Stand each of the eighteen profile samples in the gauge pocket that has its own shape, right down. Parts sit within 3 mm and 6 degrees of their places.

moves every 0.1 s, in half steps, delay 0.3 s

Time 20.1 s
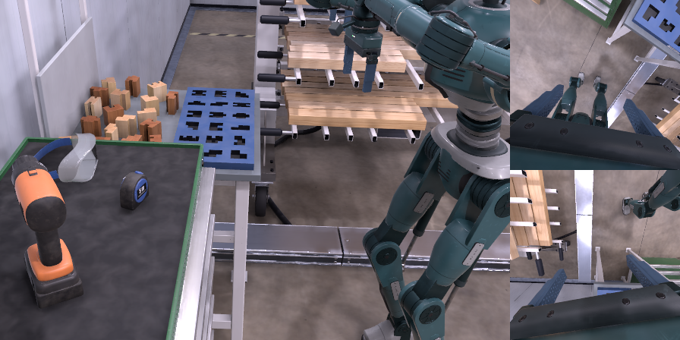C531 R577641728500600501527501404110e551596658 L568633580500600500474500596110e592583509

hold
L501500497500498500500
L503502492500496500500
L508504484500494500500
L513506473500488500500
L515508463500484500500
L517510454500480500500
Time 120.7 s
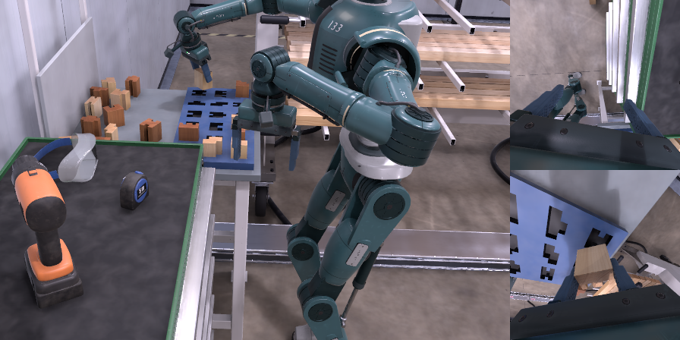C531 R464687708528594519441501581054e519618716 L511651507500600500404500528110e569608461

R529502501500534500500
R527502502499532498500
R522502501499530498500
R520504500500526500500
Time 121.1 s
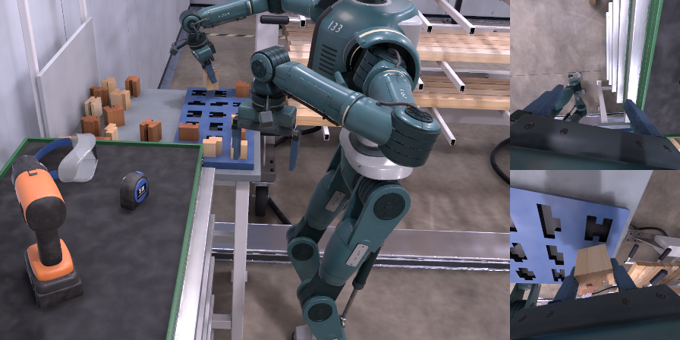C531 R470687709532594511465501594054e523619719 L511651507500600500404500528110e569608461

R520506500500522500500
R516506502500520500500
R513506501500518500500
R511510500500514500500
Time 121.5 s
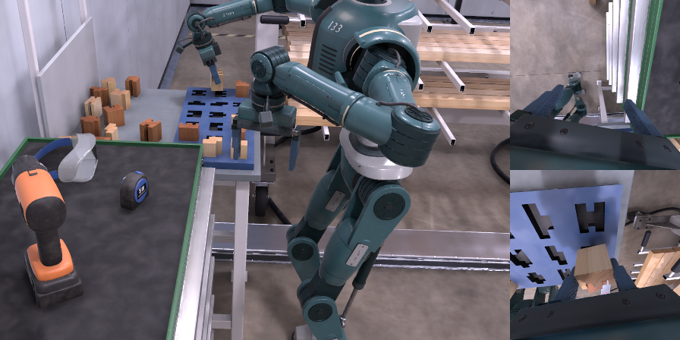C531 R475688709534594504486501599054e528619721 L511651507500600500404500528110e569608461

R506514500500508500500
R504516500500504500500
R502514499
R500508500
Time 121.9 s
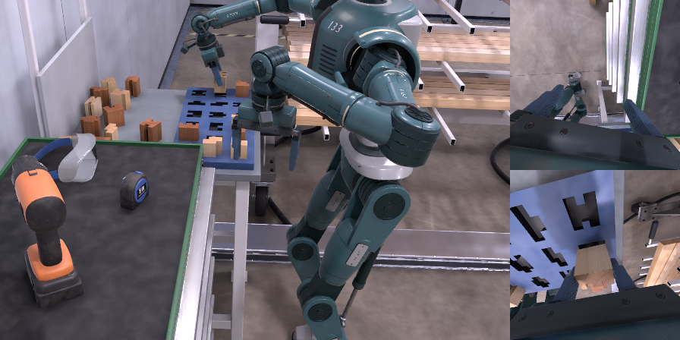C531 R478690709534594500498501600054e530619722 L511651507500600500404500528110e569608461

hold
hold
R499500498
R497502499
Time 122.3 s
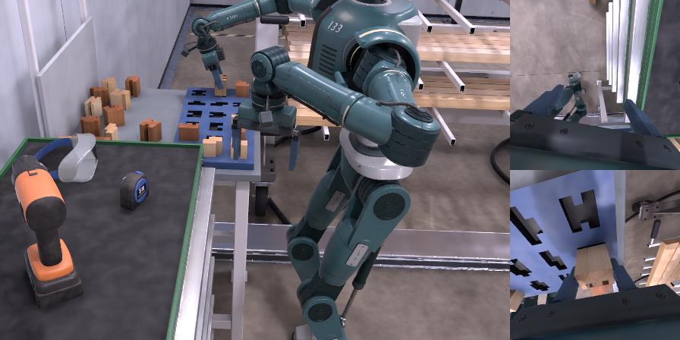C531 R478693709534594499499501600054e530619722 L511651507500600500404500528110e569608461

R498506501
R499508503
R500506500
hold
R500502500
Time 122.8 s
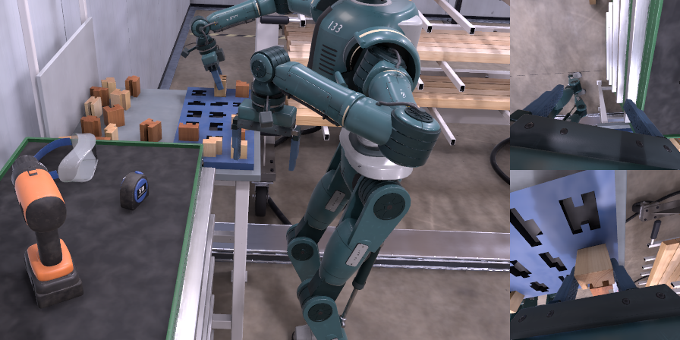C531 R478693709534594499499501600054e530620722 L511651507500600500404500528110e569608461

hold
hold
R500504500
R500510500
R500512500
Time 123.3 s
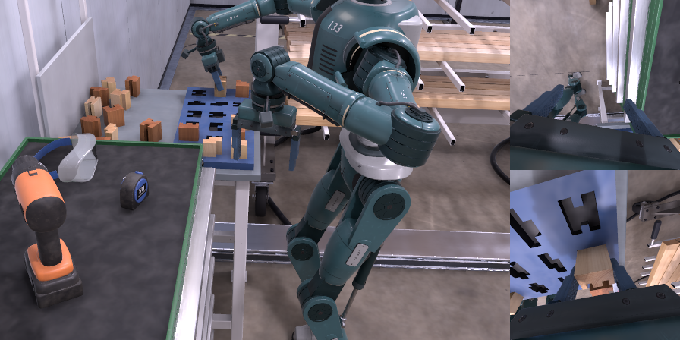C531 R478694709534594499499501600054e530620722 L511651507500600500404500528110e569608461

R500512500
R502510499
R502508499
R501504502
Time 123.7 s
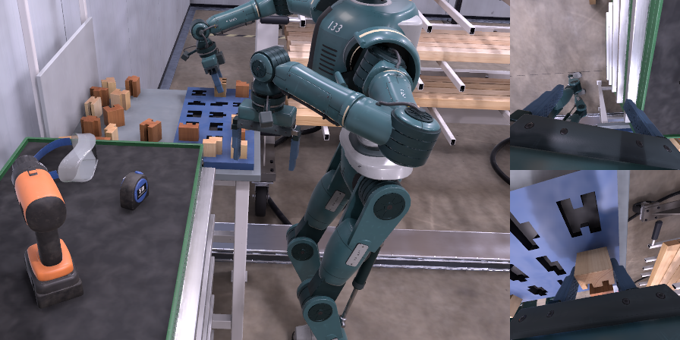C531 R478696709534594499499501600054e529621722 L511651507500600500404500528110e569608461

hold
hold
R500502500500500500514
R500502500500500500513
hold
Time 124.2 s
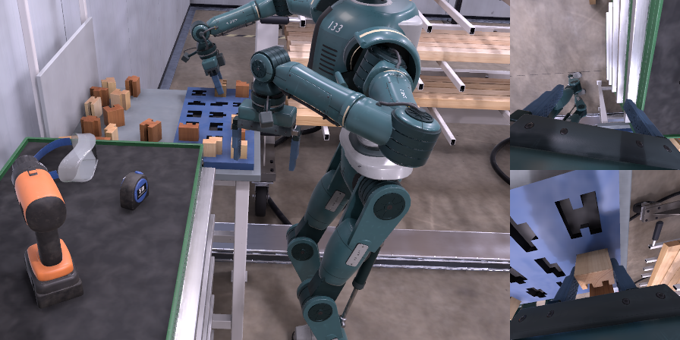C531 R478697709534594499499501600054e529621722 L511651507500600500404500528110e569608461

hold
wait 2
R500482500
R500460500
R498442496
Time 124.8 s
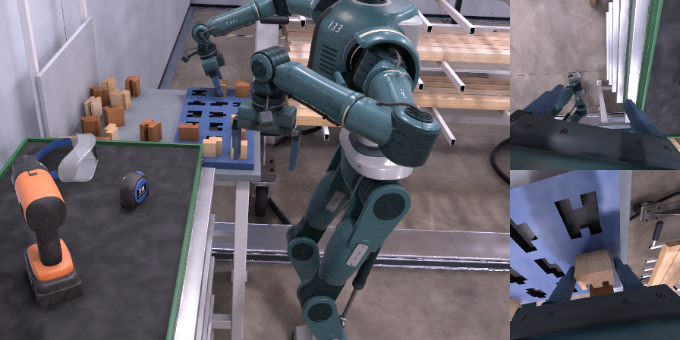C531 R478698709534594499499501600067e529621722 L511651507500600500404500528110e569608461

R493436488501496502500
R475454461500484504500
R457476434499472507497
R448488418499468509500
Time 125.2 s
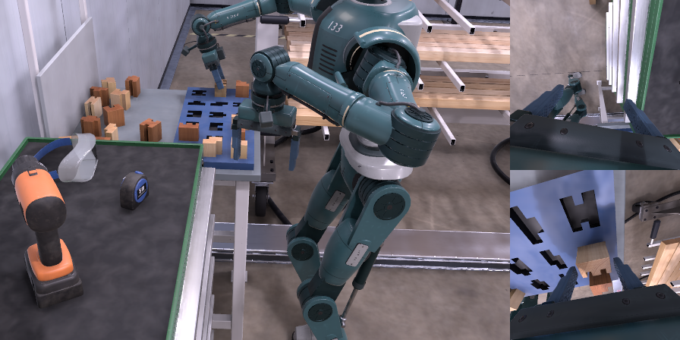C531 R478690709534594499499501600067e531619723 L511651507500600500404500528110e569608461

R445494415498466512500e447500468
R445494415497466512500e448498465
R447494416496468510500
R445498415496466510500
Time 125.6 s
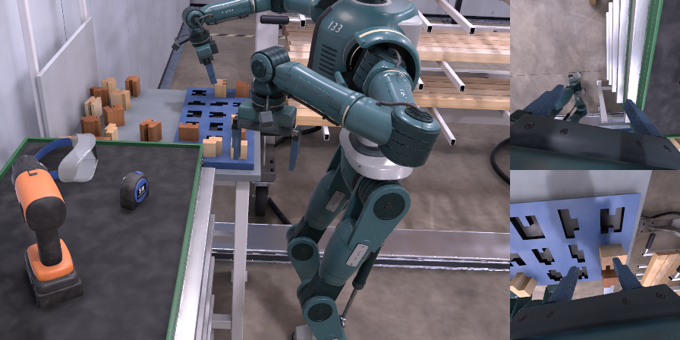C531 R470683696529596505481501598064e524619719 L511651507500600500404500528110e569608461

R443500416495466509500
R445500415495468509500
R447502416493468509500
R450502417493466509500
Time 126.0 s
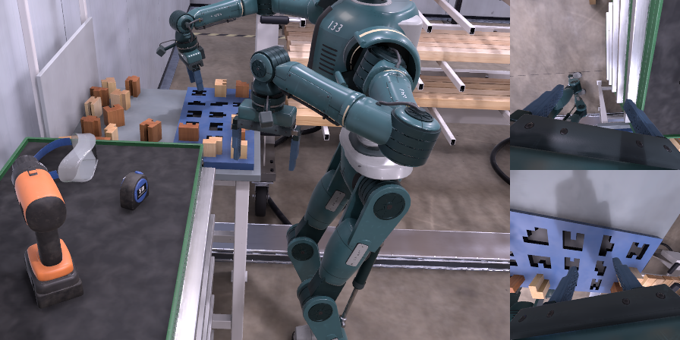C531 R458682677519598508456501590064e512619710 L511651507500600500404500528110e569608461

R451500419493466509500
R451500421493468509500
R456502425492470508500
R460506430493474505500
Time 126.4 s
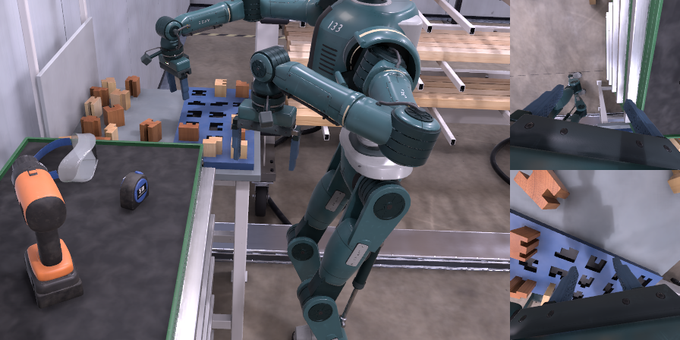C531 R446682658511599508434501576064e501620698 L511651507500600500404500528110e569608461

R463508438493476505500
R469508446493480505500
R472508455495482504500
R477510462497486503500
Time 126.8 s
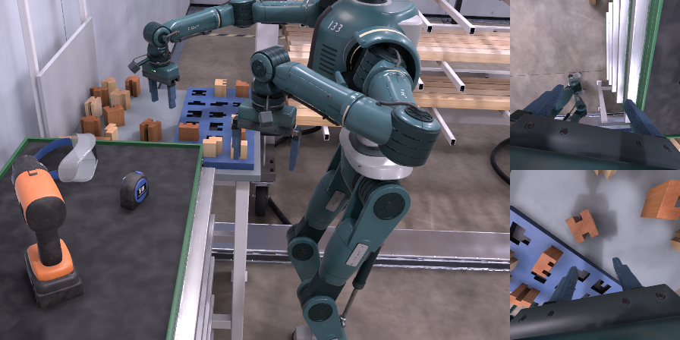C531 R437683641504600504419501559064e494622684 L511651507500600500404500528110e569608461

R483512470497490503500
R491516484
R497516497498498501500
hold
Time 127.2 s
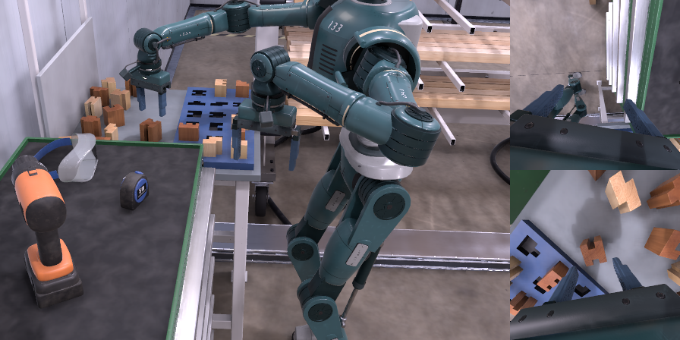C531 R430685631501600501411501546064e490623674 L511651507500600500404500528110e569608461

R500502500
R500500500
hold
R500502500
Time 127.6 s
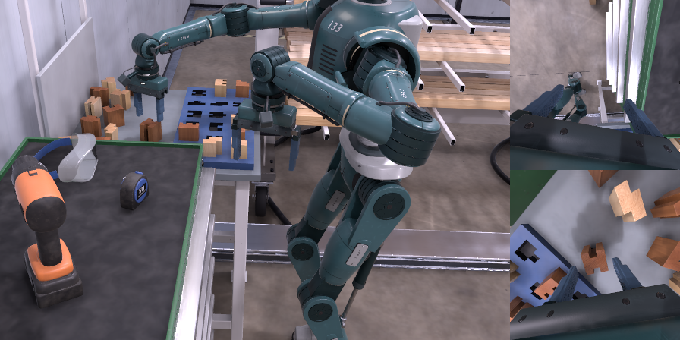C531 R429687629501600499410501544064e490624672 L511651507500600500404500528110e569608461

R500508500
R500518500502498499500
R500528500
R500534500
R503534501
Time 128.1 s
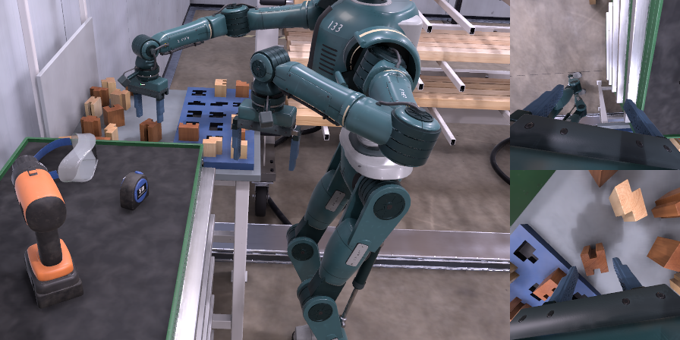C531 R429689629501600500410501544064e490624672 L511651507500600500404500528110e569608461

R503530501
R500524500
R500518500
R500510500
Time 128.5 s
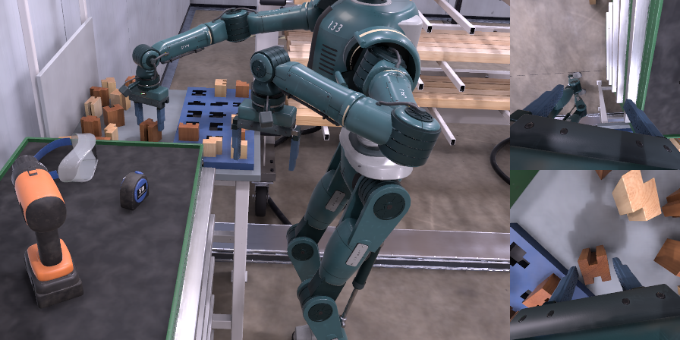C531 R429696629501600500410501543064e490628670 L511651507500600500404500528110e569608461

hold
hold
R498498501501500502495
hold
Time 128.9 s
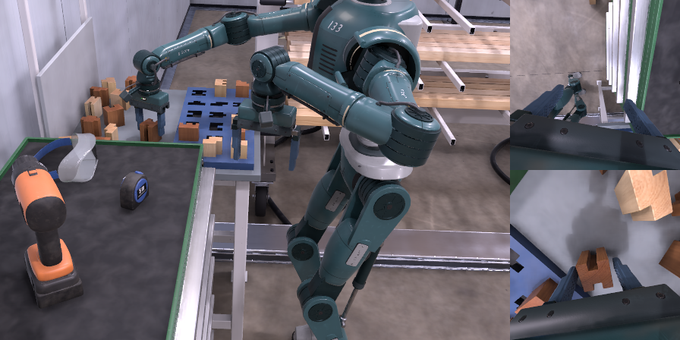C531 R430699629501600500410501543064e491629669 L511651507500600500404500528110e569608461

hold
R500500500500500500495
hold
R500500500500500500495
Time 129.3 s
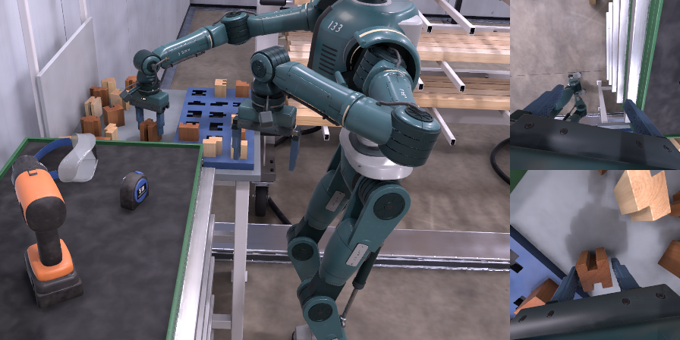C531 R429699629500600501410500543059e491629669 L511651507500600500404500528110e569608461

hold
R500500500500500500495
hold
R500500500500500500495
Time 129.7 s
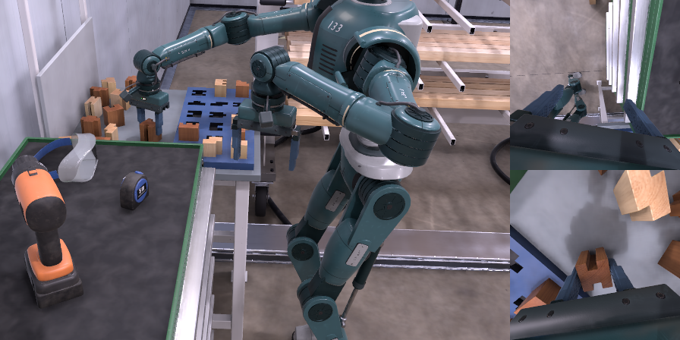C531 R429699629500600501410500543049e491629669 L511651507500600500404500528110e569608461

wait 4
R502482499
R503464503500502500500
R507456517498506501500
R511460532499512498500
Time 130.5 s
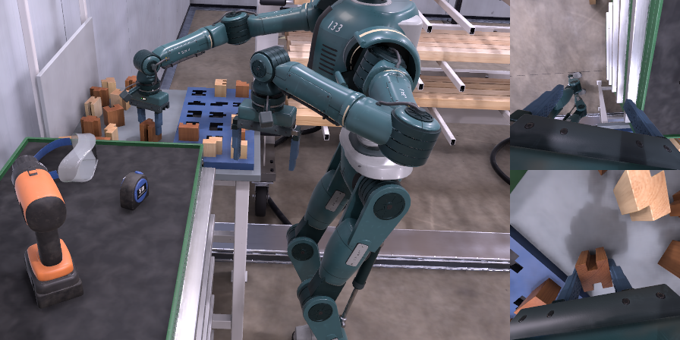C531 R429699629500600501410500543046e491629669 L511651507500600500404500528110e569608461

R519470555499522498500
R528484573499530498500
R532492582500534500500
R533496584500534500500
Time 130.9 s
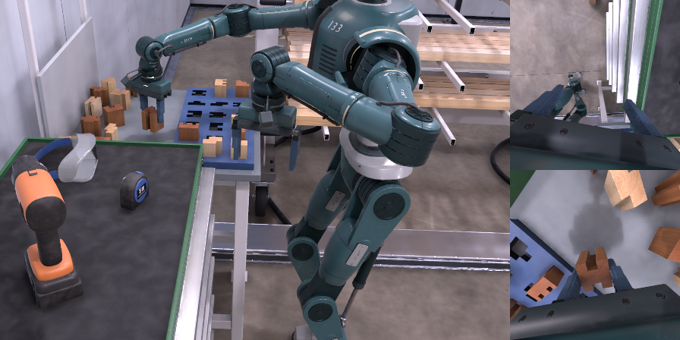C531 R431690634500600500413500550046e491625676 L511651507500600500404500528110e569608461

R531496584499534498500
R529496585499534498500
R529498585500534500500
R531498584500534500500
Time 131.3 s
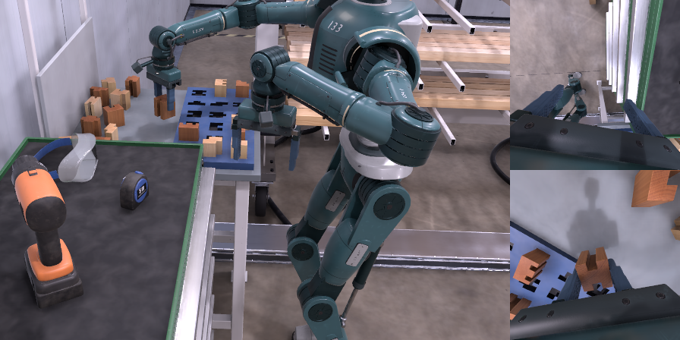C531 R438688652500600500429500570046e499624692 L511651507500600500404500528110e569608461

R534496586500534500500
R535496587502534499500
R532498586501534497500
R530502581499532498500e543486536
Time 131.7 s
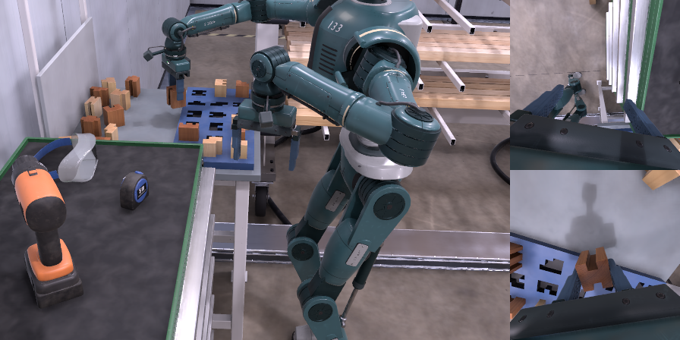C531 R445687671500600499450501587046e509623706 L511651507500600500404500528110e569608461

R527504575500530500500
R524502568500526500500
R523502560500524500500
R521504556500522500500
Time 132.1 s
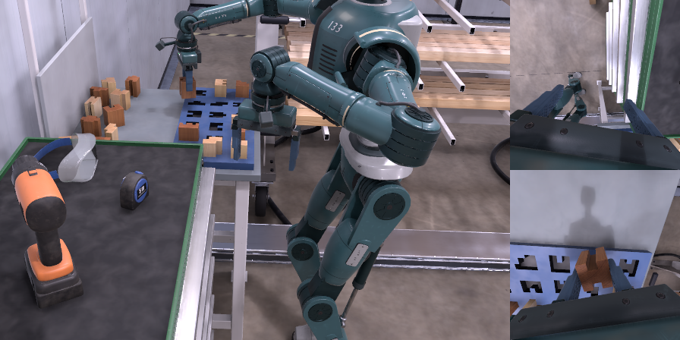C531 R452687690501600499474501596046e520621716 L511651507500600500404500528110e569608461

R518506549500518500500
R513508542500516500500
R510510528502512499500
R508514518502508499500
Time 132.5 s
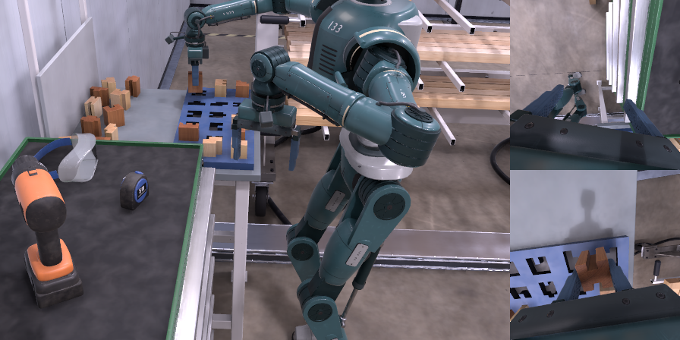C531 R456688703500600499491501600046e527619721 L511651507500600500404500528110e569608461

R503516507
R501514502
R500508500
hold
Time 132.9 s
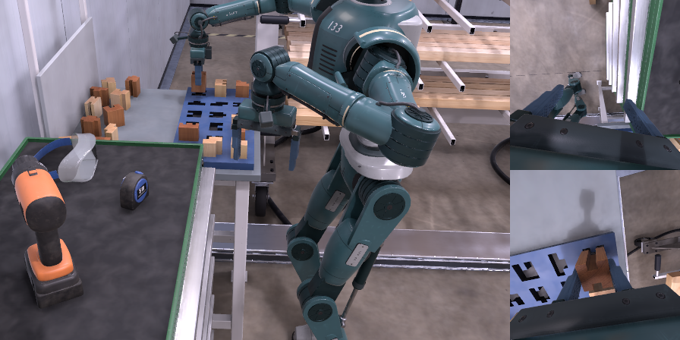C531 R458691709501600500499500600046e530619722 L511651507500600500404500528110e569608461

R500500500
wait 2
R499502498
R499506498
R500508500
R500508500
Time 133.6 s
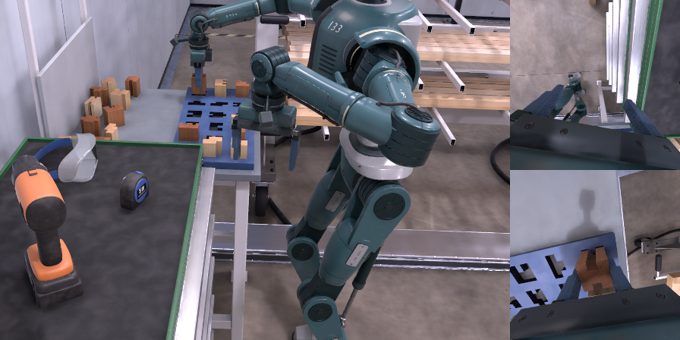C531 R458692709500600500499500600046e530620722 L511651507500600500404500528110e569608461

R500506500
hold
hold
hold
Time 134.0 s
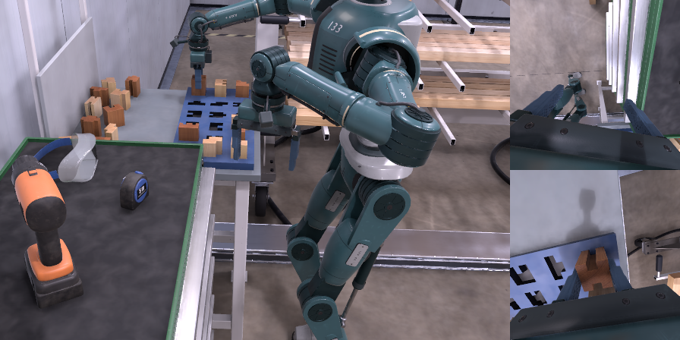C531 R458694709501600500499500600046e530621722 L511651507500600500404500528110e569608461

R500502500
R501506502
R501508502
R500510500
R500510500
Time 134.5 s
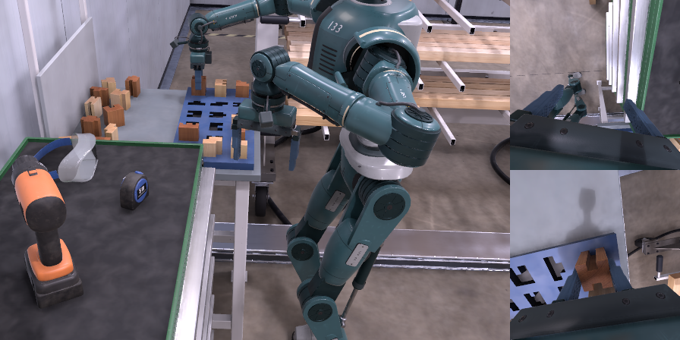C531 R458695709500600500499500600046e530621722 L511651507500600500404500528110e569608461

R500508500
R500504500
hold
hold
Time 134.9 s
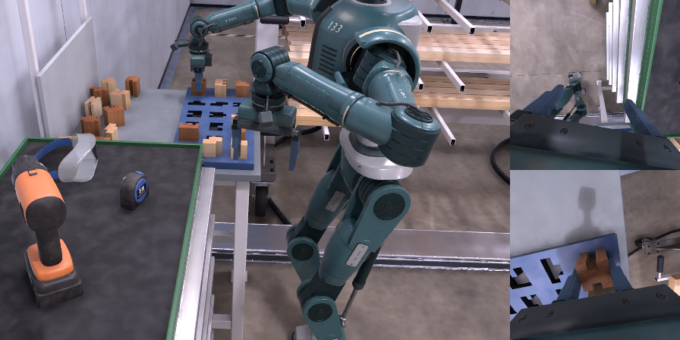C531 R458697709501600500499500600046e529621722 L511651507500600500404500528110e569608461

R500500500498500501515
R500500500498500501513
R500500500
hold
hold
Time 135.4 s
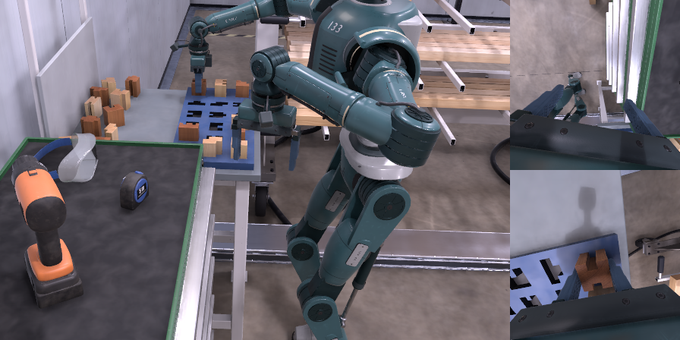C531 R458697709500600499499501600048e529622722 L511651507500600500404500528110e569608461

hold
R500482500
R500462500
R502448499500498500500
R501444497502494499500
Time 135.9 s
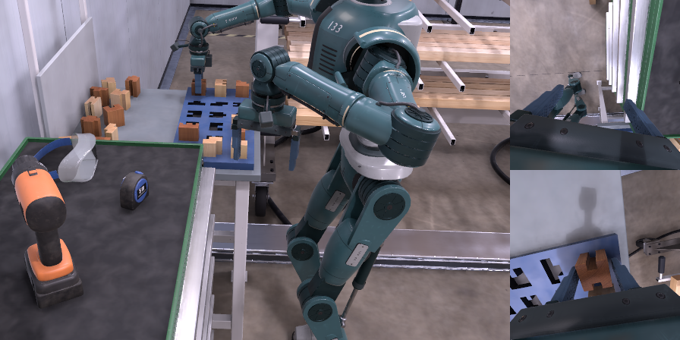C531 R458697709500600499499501600059e529622722 L511651507500600500404500528110e569608461

R495456498501484497500
R492472501500472496497
R488480503500468496500
R488480503500466496500
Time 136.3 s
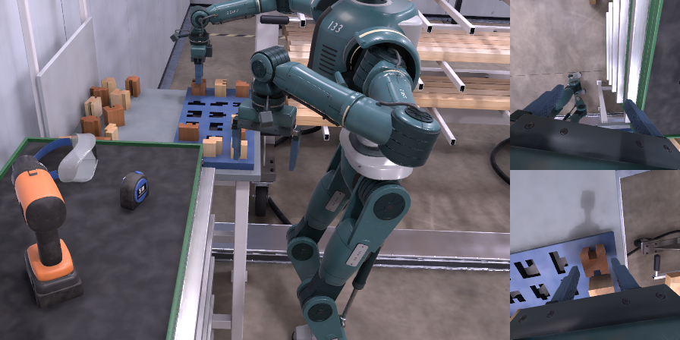C531 R459687709500600500497500600059e531619723 L511651507500600500404500528110e569608461

R491478504500468496500
R491480504502470495500
R492482501503472497500
R493484503501476497500
